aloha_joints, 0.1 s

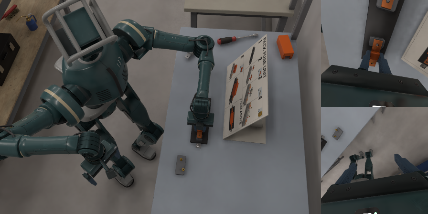R joints -17 129 39 106 -50 93 -143, 373 -297 333, 0 0 -100, 0 -100 0, 110. L joints 79 35 -85 96 -99 89 1, 475 138 55, 0 0 -100, 87 50 0, 24. Torso joints 405. Base. Camera 829 -428 1392, -37 35 -86, 78 62 -8
[1.374, 0.608, -1.485, 1.673, -1.732, 1.561, 0.010, 0.22, -0.297, 2.246, 0.676, 1.856, -0.872, 1.631, -2.505, 1.00, 0.405, 0.000, 0.000, 0.000]

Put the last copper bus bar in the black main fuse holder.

[1.366, 0.608, -1.489, 1.672, -1.741, 1.552, 0.009, 0.00, -0.297, 2.246, 0.676, 1.856, -0.872, 1.631, -2.504, 1.00, 0.405, 0.000, 0.000, 0.000]
